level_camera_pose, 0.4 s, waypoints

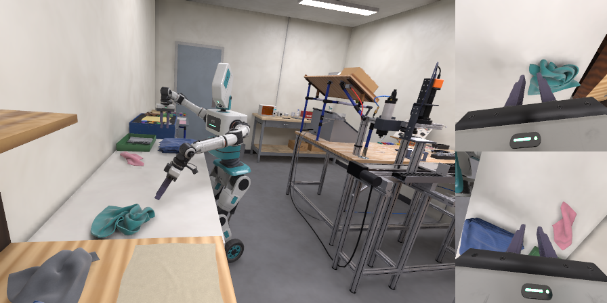R -446 363 1713, -2 100 1, -86 -1 -51, 32. L -282 548 993, -47 87 -14, 15 -8 -99, 32. Base. Camera 1455, 3 29 96, 100 -9 0
R389591678498600501414499449032 L430637498453587486515492401032 B500500500

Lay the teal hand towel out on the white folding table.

R392591674500600500415500447032 L428640497451586487511491401032
